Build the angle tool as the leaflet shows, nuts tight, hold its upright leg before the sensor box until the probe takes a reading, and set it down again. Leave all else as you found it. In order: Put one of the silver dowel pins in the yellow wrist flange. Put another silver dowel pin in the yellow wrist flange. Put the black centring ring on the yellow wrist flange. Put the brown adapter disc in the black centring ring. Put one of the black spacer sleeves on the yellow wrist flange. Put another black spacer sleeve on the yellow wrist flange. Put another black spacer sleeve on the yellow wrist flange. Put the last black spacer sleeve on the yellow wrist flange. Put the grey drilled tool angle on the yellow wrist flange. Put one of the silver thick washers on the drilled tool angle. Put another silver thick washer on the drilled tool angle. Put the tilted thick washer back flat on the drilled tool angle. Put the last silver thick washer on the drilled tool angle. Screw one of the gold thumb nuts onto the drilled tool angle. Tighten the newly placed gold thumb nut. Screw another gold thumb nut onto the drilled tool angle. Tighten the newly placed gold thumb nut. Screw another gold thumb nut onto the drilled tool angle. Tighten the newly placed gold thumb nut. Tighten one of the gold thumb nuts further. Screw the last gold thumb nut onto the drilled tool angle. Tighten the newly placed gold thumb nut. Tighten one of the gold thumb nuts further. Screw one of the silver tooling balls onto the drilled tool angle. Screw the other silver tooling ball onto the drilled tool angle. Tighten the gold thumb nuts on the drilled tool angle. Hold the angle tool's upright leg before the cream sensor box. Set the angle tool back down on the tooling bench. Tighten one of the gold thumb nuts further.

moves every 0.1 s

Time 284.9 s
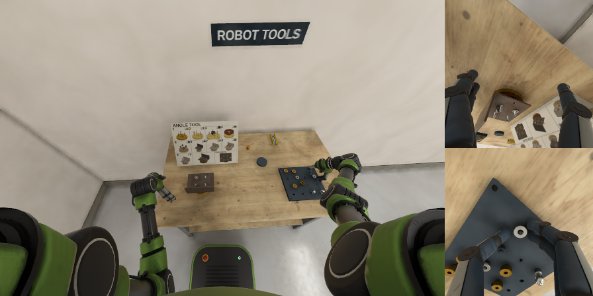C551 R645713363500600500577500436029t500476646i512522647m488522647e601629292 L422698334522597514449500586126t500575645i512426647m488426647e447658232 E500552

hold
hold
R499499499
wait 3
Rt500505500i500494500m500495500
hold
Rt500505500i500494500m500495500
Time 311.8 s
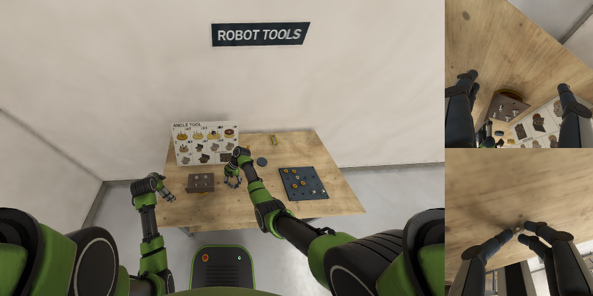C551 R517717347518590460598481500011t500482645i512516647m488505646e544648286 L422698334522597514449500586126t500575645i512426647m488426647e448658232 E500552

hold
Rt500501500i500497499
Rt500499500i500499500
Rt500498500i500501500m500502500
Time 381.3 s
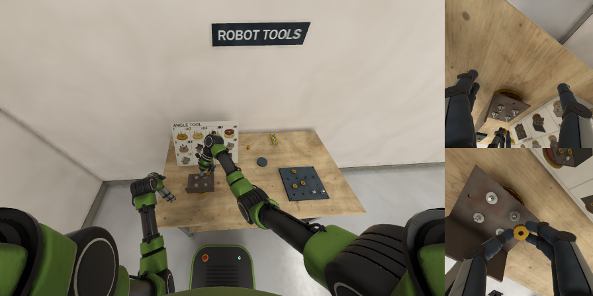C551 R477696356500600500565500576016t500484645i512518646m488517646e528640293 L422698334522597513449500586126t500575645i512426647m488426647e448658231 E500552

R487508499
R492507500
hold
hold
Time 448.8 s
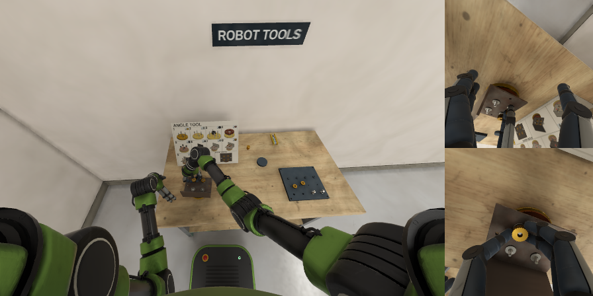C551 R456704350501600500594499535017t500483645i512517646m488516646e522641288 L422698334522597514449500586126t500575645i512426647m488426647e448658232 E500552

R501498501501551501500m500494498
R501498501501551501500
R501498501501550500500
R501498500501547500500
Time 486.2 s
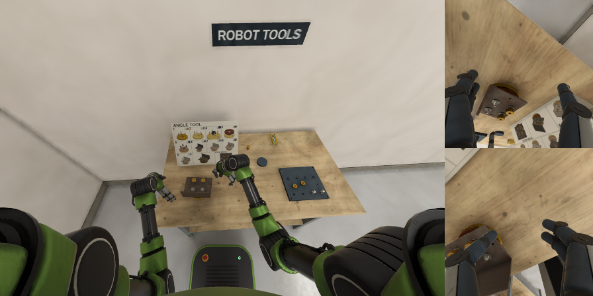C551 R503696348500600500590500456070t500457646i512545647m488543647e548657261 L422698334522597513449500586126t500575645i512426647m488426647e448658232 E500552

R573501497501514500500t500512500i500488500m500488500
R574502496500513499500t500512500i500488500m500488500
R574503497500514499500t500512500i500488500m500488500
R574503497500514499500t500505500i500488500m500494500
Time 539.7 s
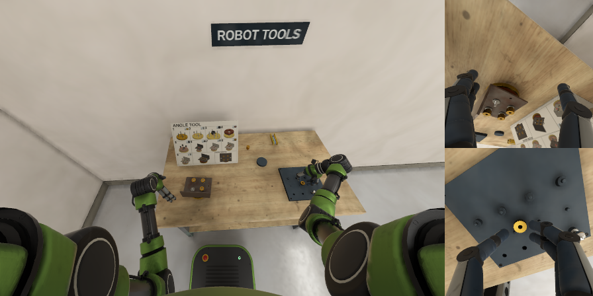C551 R622708351500600500596500471032t500475645i512524647m488524647e584646279 L422698334522597514449500586126t500575645i512426647m488426647e447658232 E500552

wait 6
R499499499
R498499499
hold
hold
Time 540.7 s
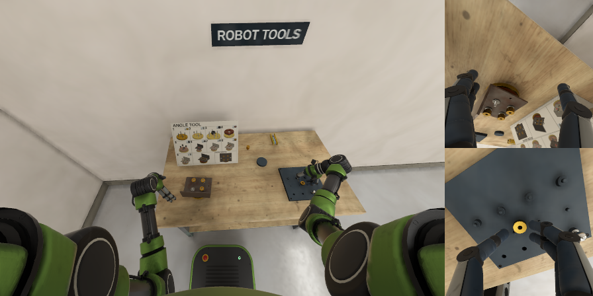C551 R622708351500600500596500471032t500475645i512524647m488524647e584646279 L422698334522597513449500586126t500575645i512426647m488426647e447658232 E500552

hold
R499500500
R499501500
R499504499
R500507499
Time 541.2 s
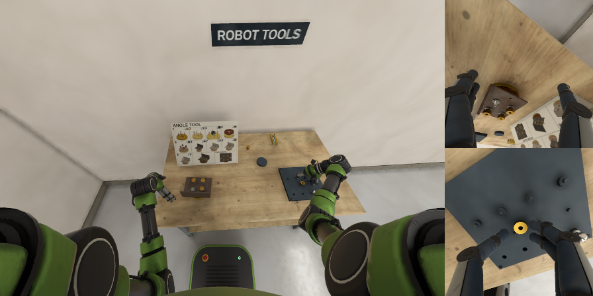C551 R622709351500600500596500471032t500475645i512524647m488524647e584646279 L422698334522597513449500586126t500575645i512426647m488426647e447658232 E500552

R500510498
R500511498
R500510499
R500507499
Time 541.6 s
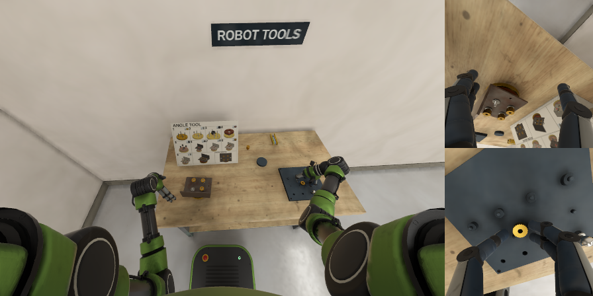C551 R622712351500600500596500471032t500475645i512524647m488524647e584646280 L422698334522597513449500586126t500575645i512426647m488426647e447658232 E500552

hold
R499501499
R499500499
hold
hold
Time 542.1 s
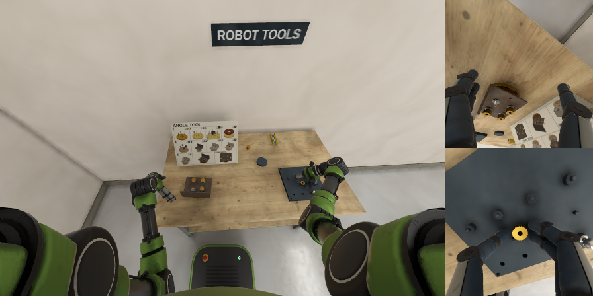C551 R622713351500600500596500471032t500475645i512524647m488524647e584646280 L422698334522597513449500586126t500575645i512426647m488426647e447658232 E500552

Rt500504500i500496500m500495500
Rt500505500i500495500m500494500
Rt500505500i500495500m500494500
Rt500505500i500495500m500494500
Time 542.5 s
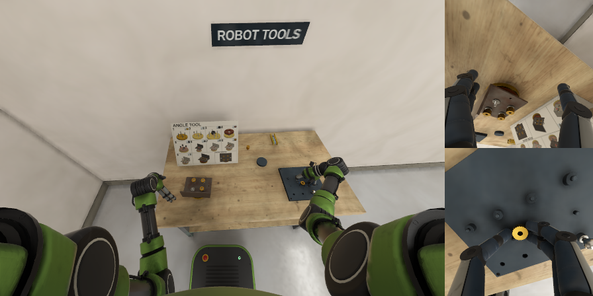C551 R622714351500600500596500471022t500480645i512519647m488519647e584646280 L422698334522597513449500586126t500575645i512426647m488426647e447658232 E500552

Rt500505500i500495500m500494500
Rt500502500i500495500m500494500
Rt500503499i500498499m500497499
Rt500508497i500495498m500494497
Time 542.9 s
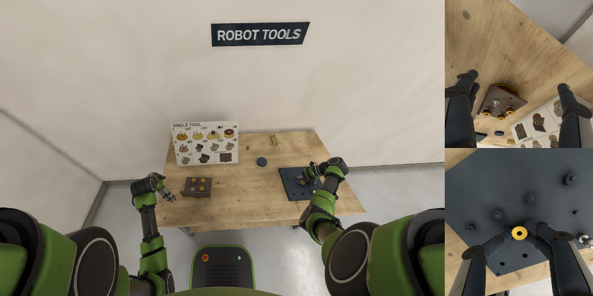C551 R622713351500600500596500471018t500481646i512517647m488516647e584646280 L422698334522597514449500586126t500575645i512426647m488426647e447658232 E500552

Rt500513494i500491496m500491495
Rt500513495
Rt500511496m500491497
Rt500508498i500492498m500493498
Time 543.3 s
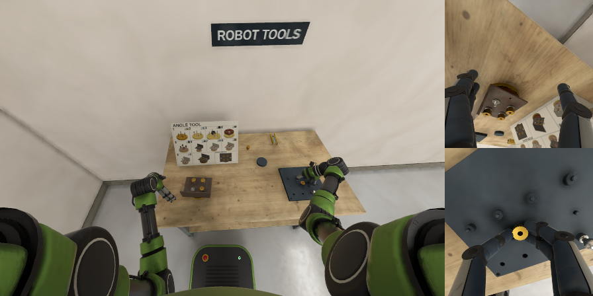C551 R622714351500600500596500471016t500483645i512517646m488516646e584646280 L422698334522597513449500586126t500575645i512426647m488426647e447658232 E500552

hold
hold
hold
R499493499
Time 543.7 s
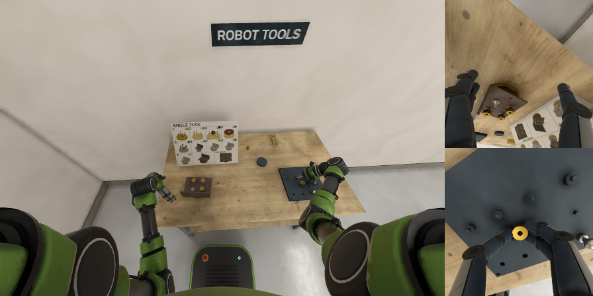C551 R622714351500600500596500471017t500483645i512517647m488516646e584646280 L422698334522597514449500586126t500575645i512426647m488426647e447658232 E500552

R499487499
R497479499
R494475499
R482474499500499499500
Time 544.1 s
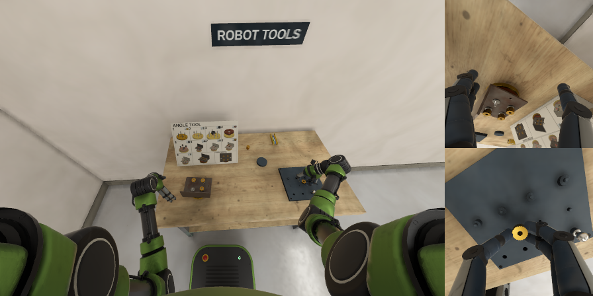C551 R621708351500600500596500471017t500483645i512517647m488516646e583646279 L422698334522597513449500586126t500575645i512426647m488426647e447658232 E500552

R470476499
R455477499500497500500
R446478498500496500500
R437484496500494500500
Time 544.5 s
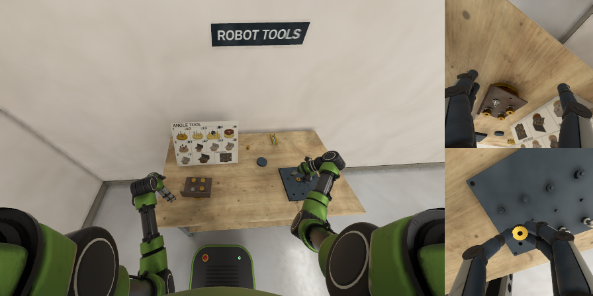C551 R608701351501600500597499474017t500483645i512517647m488516646e577650275 L422698334522597513449500586126t500575645i512426647m488426647e447658232 E500552

R432491495500493500500t500510496i500491496m500492497
R430496495500491501500t500511495i500490496m500491497
R430497496500490501500t500512495i500489496m500490497
R431497495500490501500
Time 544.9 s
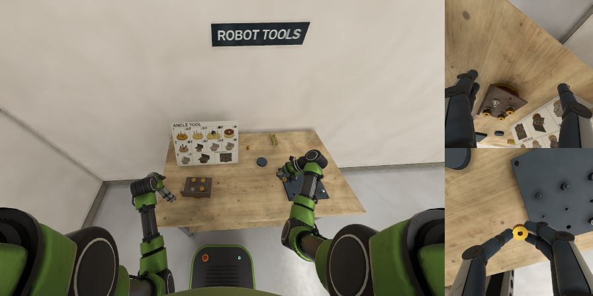C551 R587699349501600500599499483016t500483645i512517646m488516647e567654270 L422698334522597513449500586126t500575645i512426647m488426647e448658232 E500552

R430498494500490501500
R429497493500490501500
R427496493500490501500
R427496491500491500500
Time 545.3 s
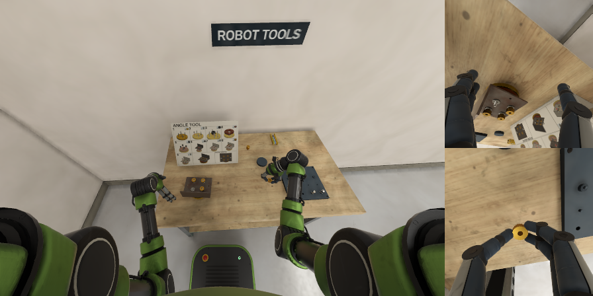C551 R564698348501600500600499494016t500483645i512517646m488516647e560656265 L422698334522597513449500586126t500575645i512426647m488426647e448658232 E500552

R427497489500491500500
R427498489500490501500
R428497491500490501500
R428497493500490501500
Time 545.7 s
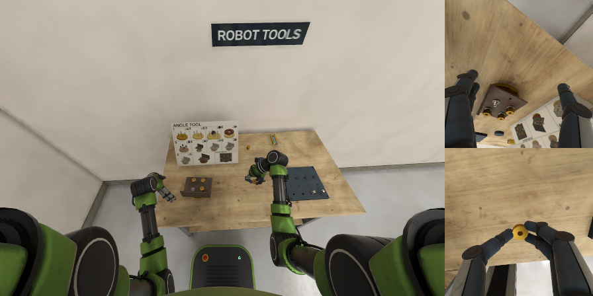C551 R541697345501600500600499505016t500483645i512517646m488515647e555657261 L422698334522597513449500586126t500575645i512426647m488426647e448658232 E500552

R429497494500490501500
R428497495500490501500
R428496496500490501500
R429496496500490501500
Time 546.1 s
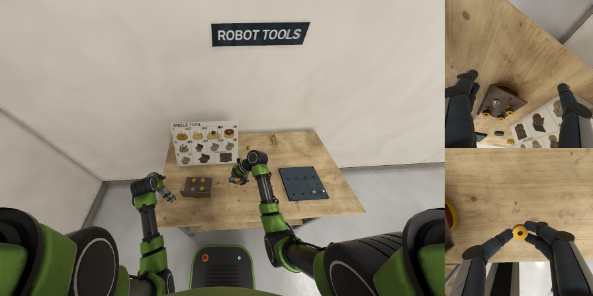C551 R519697343501600500599499515016t500483645i512517646m488515647e551657262 L422698334522597513449500586126t500575645i512426647m488426647e448658232 E500552

R430495496500490501500
R430496495500490501500
R429499494500491501500
R428499494500492501500
